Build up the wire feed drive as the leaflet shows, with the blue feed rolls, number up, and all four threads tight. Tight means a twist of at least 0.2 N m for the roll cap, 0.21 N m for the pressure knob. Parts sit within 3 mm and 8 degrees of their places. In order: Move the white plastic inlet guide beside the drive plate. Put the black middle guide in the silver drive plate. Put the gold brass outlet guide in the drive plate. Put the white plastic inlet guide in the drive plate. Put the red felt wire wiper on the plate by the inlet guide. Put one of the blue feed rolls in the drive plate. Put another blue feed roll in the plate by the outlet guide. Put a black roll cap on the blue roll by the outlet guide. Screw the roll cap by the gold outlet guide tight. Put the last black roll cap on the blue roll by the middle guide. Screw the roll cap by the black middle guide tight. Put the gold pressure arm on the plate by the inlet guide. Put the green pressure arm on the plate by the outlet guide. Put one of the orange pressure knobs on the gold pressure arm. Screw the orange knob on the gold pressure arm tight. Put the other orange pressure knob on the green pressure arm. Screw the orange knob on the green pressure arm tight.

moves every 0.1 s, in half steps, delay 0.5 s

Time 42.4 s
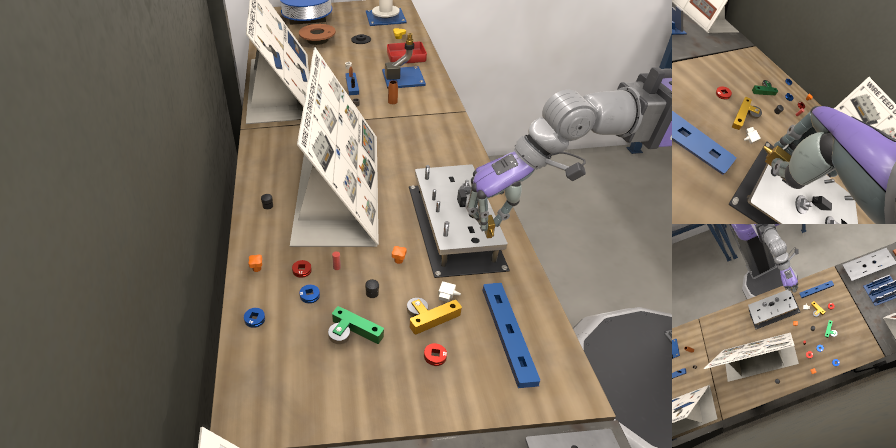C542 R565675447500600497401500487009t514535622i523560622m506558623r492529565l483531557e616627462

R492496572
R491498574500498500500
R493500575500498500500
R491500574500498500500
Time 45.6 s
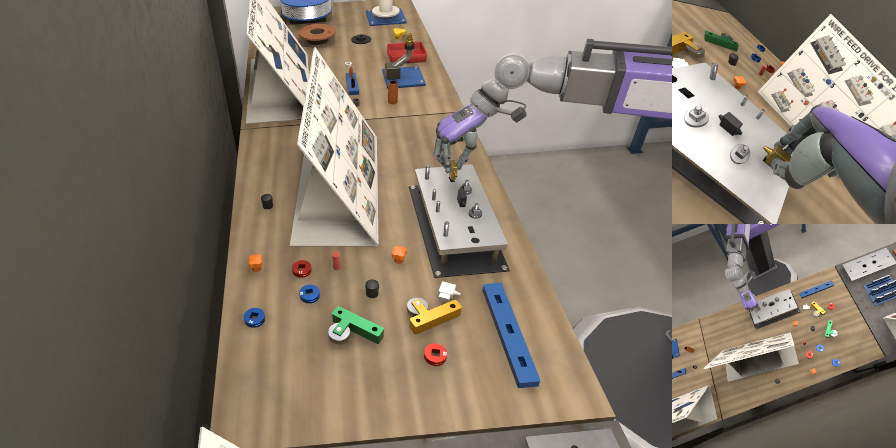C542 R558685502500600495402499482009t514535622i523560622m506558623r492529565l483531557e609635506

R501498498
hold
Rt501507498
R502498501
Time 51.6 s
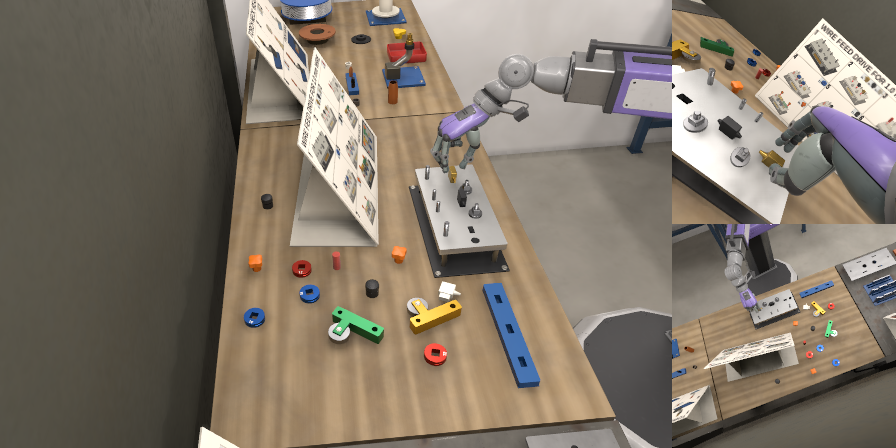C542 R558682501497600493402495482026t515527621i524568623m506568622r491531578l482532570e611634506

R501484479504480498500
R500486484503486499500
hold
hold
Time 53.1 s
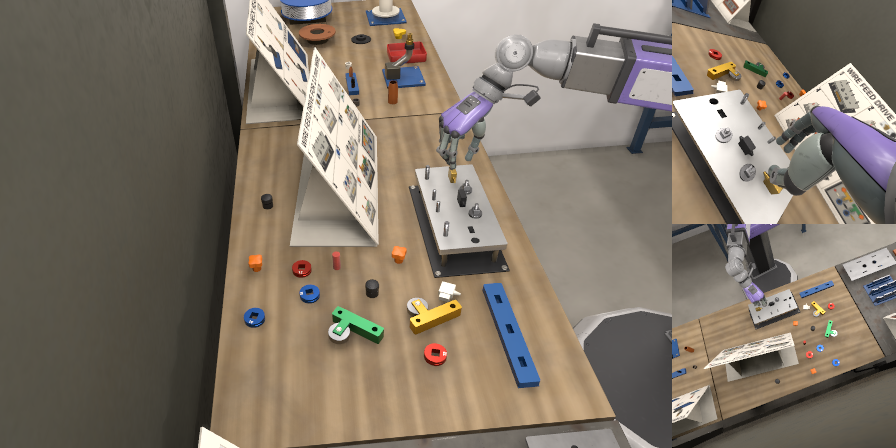C542 R559673491500600500411500455036t515519624i523578624m505561620r491531578l482532570e606625502

Rt500501500i499499500
R500498496500496500500t500505500i499496501
R500496488500490500500t500508500i499493502
R497498477500480500500t500509500i500491503
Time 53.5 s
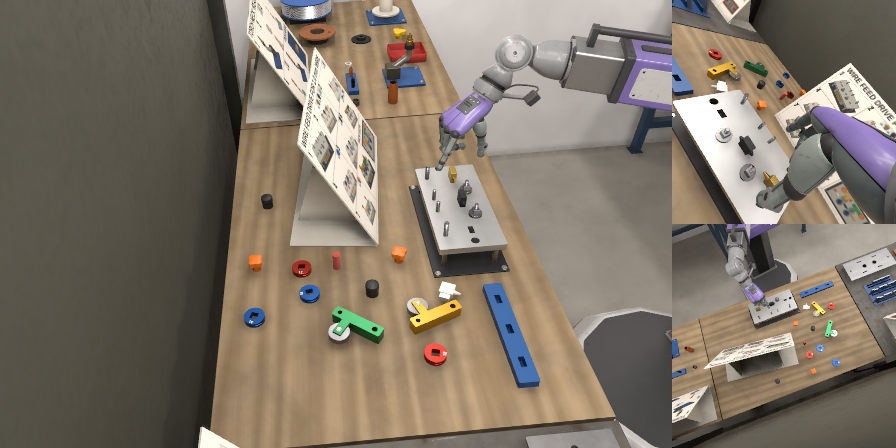C542 R559673491500600500411500455064t515491622i516603619m506537590r491531578l482532570e606625502

R494498471500474500500t500510500
R492498463500468500500t500511500i500493502
R492498458500462500500t500511500i500492502
R492498455500458500500t500509499i500490501
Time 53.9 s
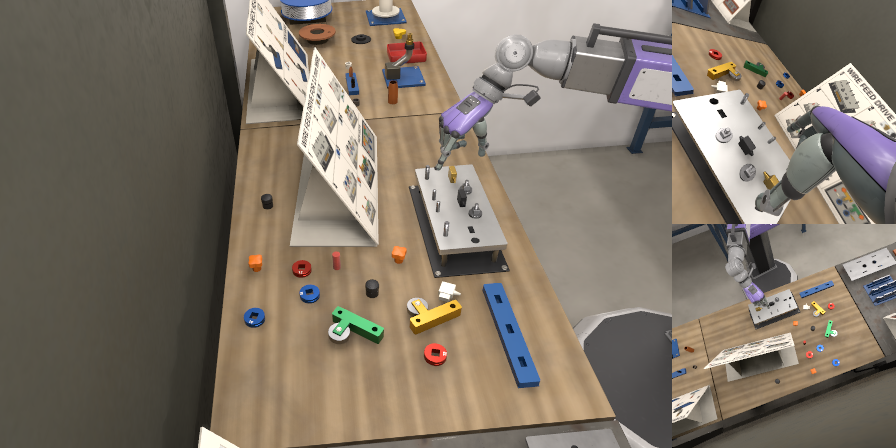C542 R559673491500600500411500454060t515494622i515601619m506536587r491531578l482532570e606625501

R492498455498458499500t500506500i500490501
R493496454498460499500t500505500i500493500
R492496455498460499500t500504500i499494500
R492498455500458500500t500505500
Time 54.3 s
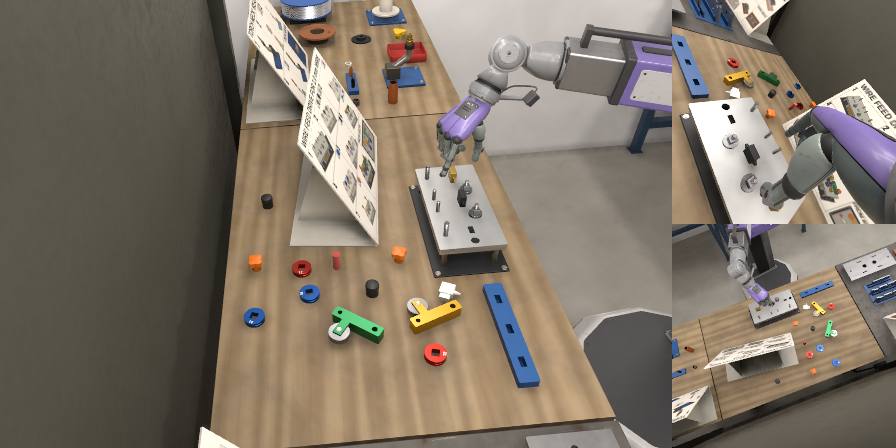C542 R558673484500600500422500437042t515506622i515591622m506536587r491531578l482532570e600625499

R493500454500458500500t500497500i500496500m500500499
R494500459500464500500t501502499i501491499m500499497r500499497l501499498
R496498475497478501500t500498500i500499500m500500499r500500499l501500501
Rt500503500m500500501
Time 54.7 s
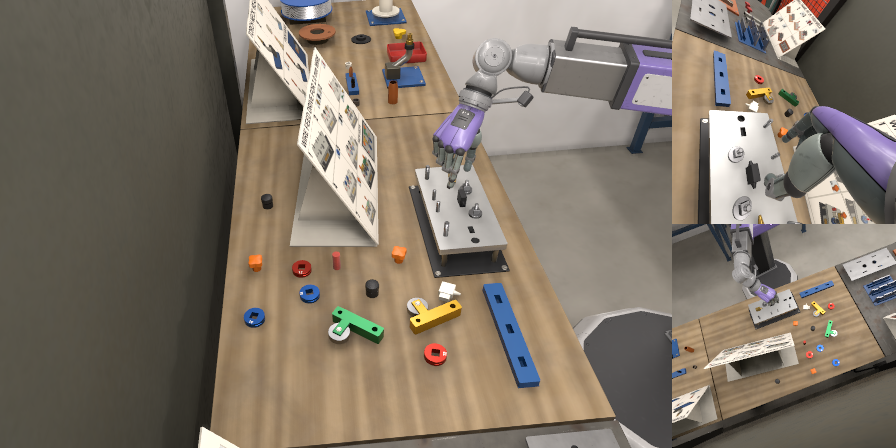C542 R556672475500600500443500418028t515515622i516579623m506536587r491531578l482532570e592624496

Rt500499500i500502500r500500501
Rt500505500i500495500m500500499r500500499l500500499
Rt500502500i500501500m500501500r499500500l500500501
Rt500503500i500499500m500501500r500500499l500500501
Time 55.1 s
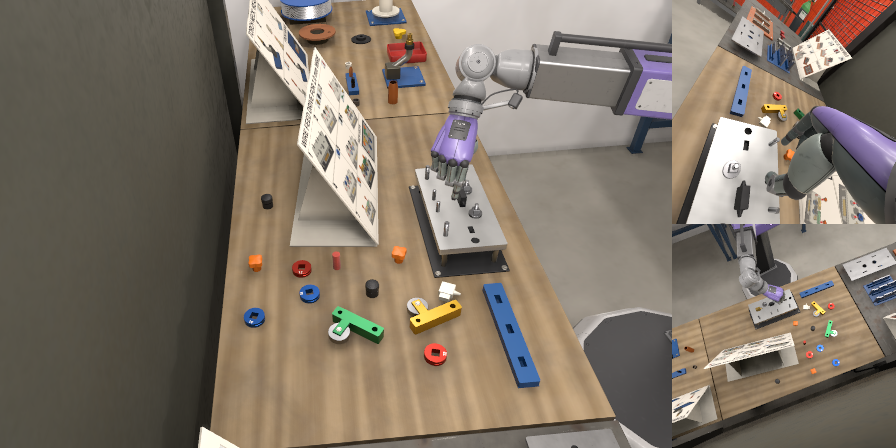C542 R554673467500600501467501406022t515517622i516572623m506536585r492531577l482532569e584624491

Rt500501500i500503500m500500501r500500501
Rr500500499
Rr500500499
Rr500500499
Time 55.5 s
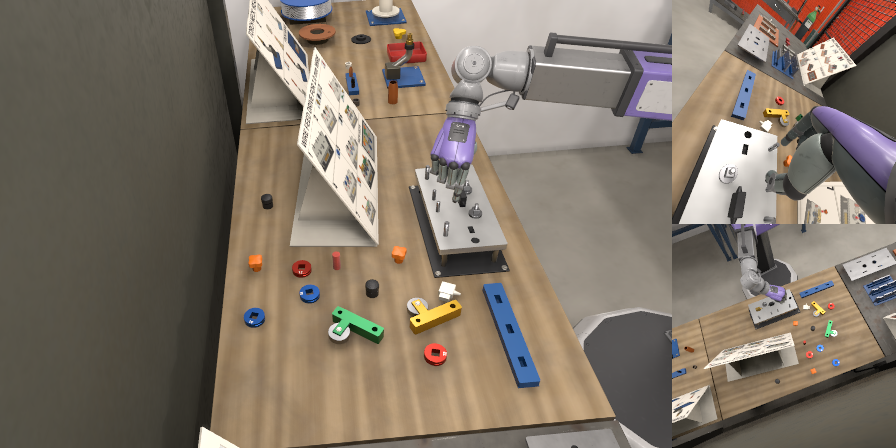C542 R554672466500600499468499405020t515519622i515572623m506536586r492531578l482532570e584624491

hold
R502498501502502501500
R500498496502506501500
R500498488503512502500
R500500481507520504500
R499500474510526506500
R498500468512532507500
R495500465514536508500
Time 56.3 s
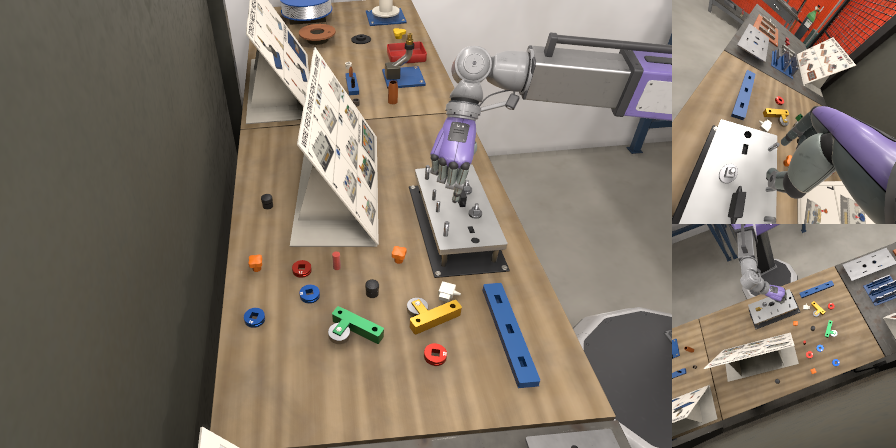C542 R554672466500600500467500406020t515520622i515575623m506536587r491531578l482532571e585624491

R495502465513538510500
R494502464513540510500
R495500465513538510500
R496500463514538508500
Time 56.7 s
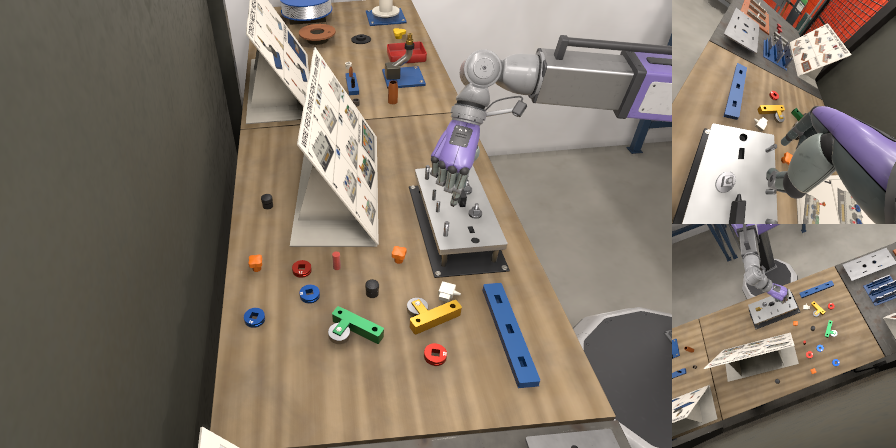C542 R553673462498600505453504412020t515520622i515575623m506536587r491531578l482532571e590624483

R496500463513538510500
R496500463513538510500
R496500463513538510500
R495502465514538508500
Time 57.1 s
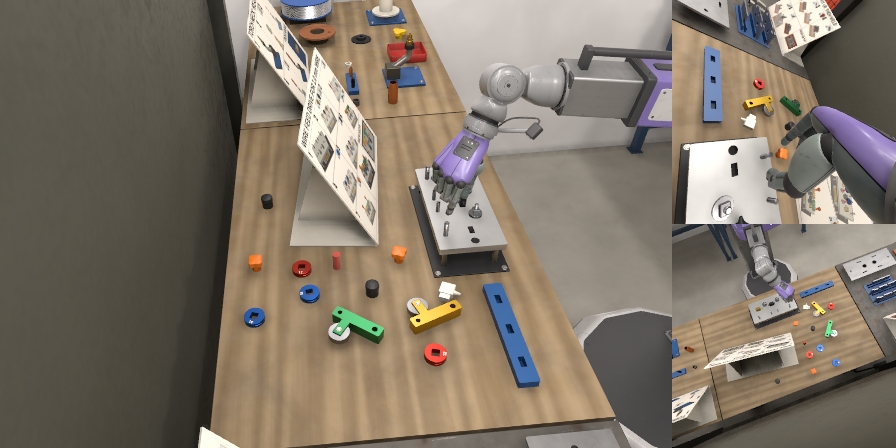C542 R552673455495599515431508428020t515520622i515575623m506536587r491531578l482532571e596624469

R494502466514538508500
R494502466514538508500
R495500465514540508500
R495500465514538508500
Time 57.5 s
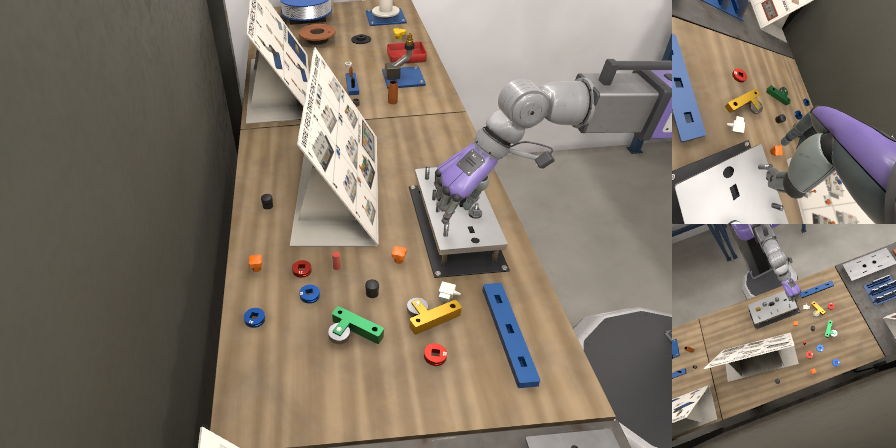C542 R551674448495597525414509449020t515520622i515575623m506536587r491531578l482532571e600624455

R494498464514538508500
R493500465514538508500
R493506468514538508500
R496522475510538506500
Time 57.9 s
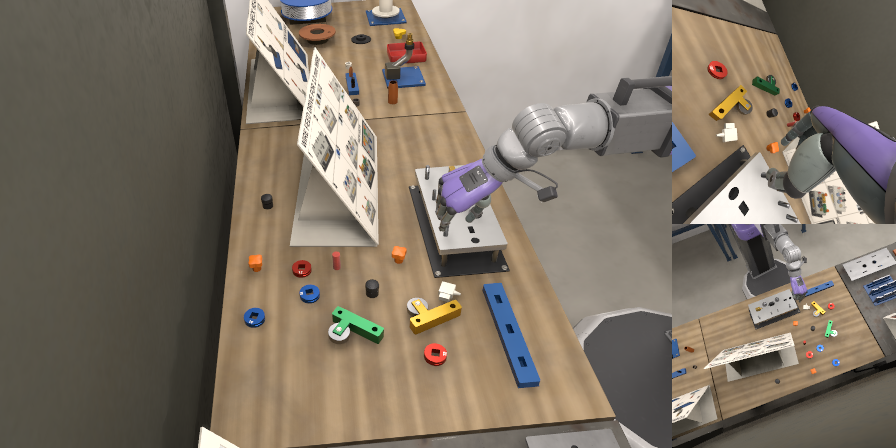C542 R550674441498594535404507474020t515520622i515575623m506536587r491531578l482532571e600626439

R497546486507536504500
R497568498503534502500
R496584507503532499500
R497586510500528500500
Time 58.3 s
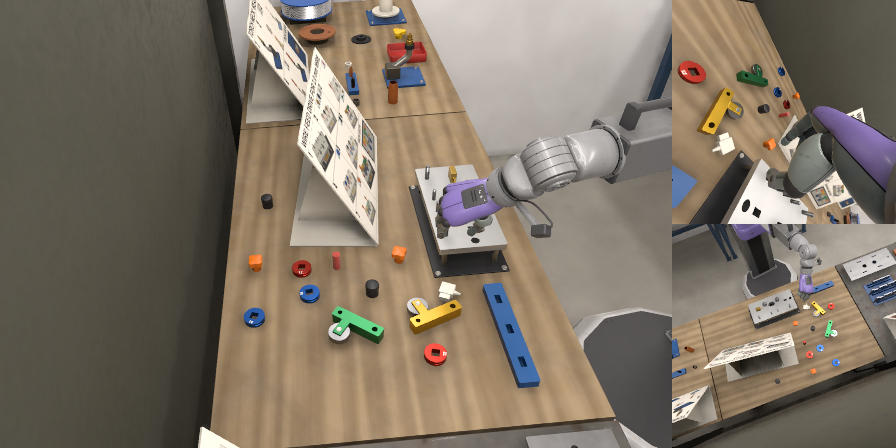C542 R548674434503590544400503502020t515520622i515575623m506536587r491531578l482532571e597629424

R498576511500520500500
R501558510500512500500
R499538509
R500524507
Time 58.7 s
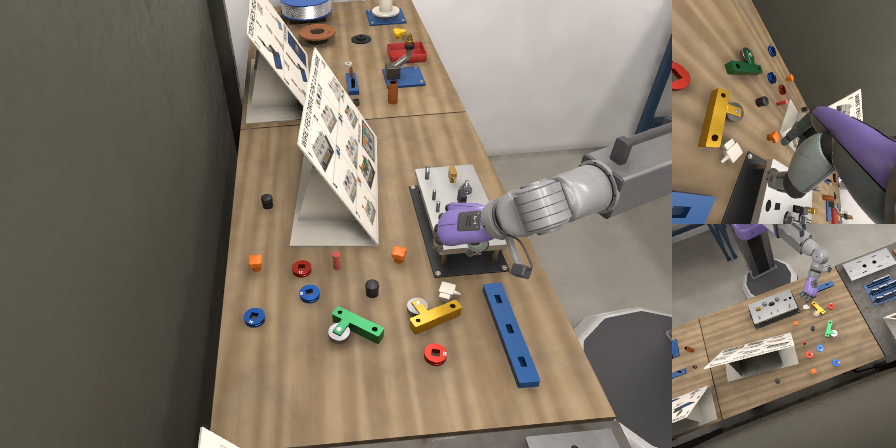C542 R548685432512588546403500526020t515520622i515575623m506536587r491531578l482532571e591640416

R500510504
hold
R501498503
hold
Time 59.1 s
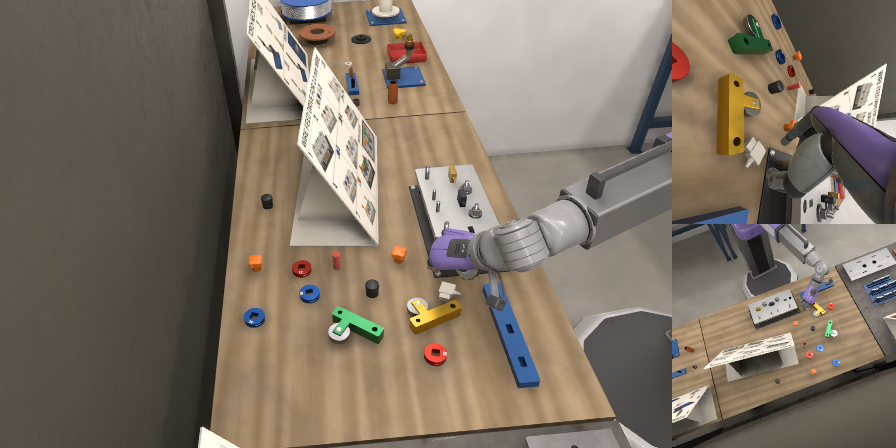C542 R547699433518588544408500538020t515520622i515575623m506536587r491531578l482532571e588651415

hold
hold
hold
hold
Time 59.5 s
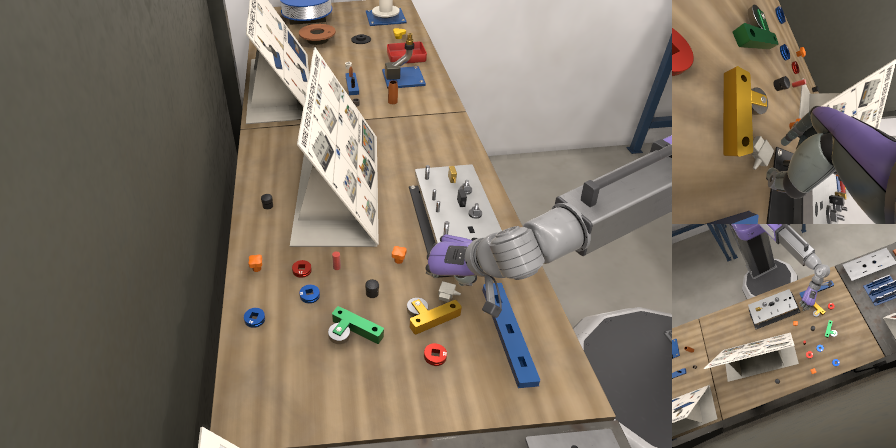C542 R547702434518588544408500538020t515520622i515575623m506536587r491531578l482532571e588653415

hold
R502498504
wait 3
R502500501
R502504501
R503508499
R503512499498500499500
R503514499
R502514501
R502510501
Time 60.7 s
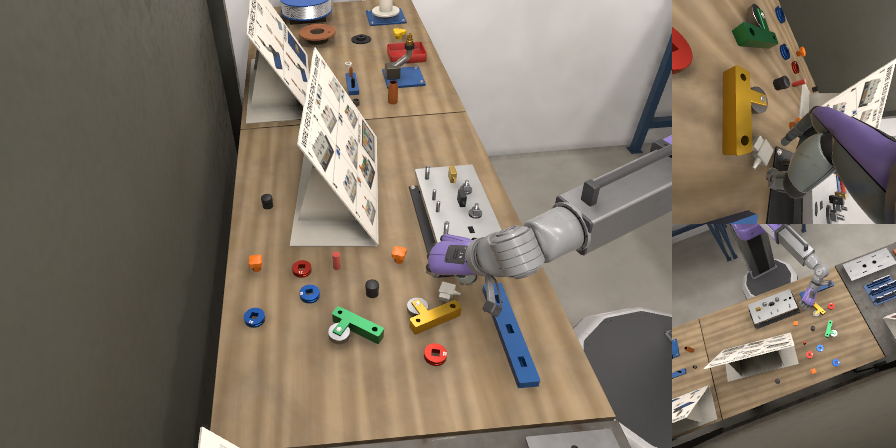C542 R547702434518588544408500538020t515520622i515575623m506536587r491531578l482532571e588653415

R501504503
R502500504
hold
hold
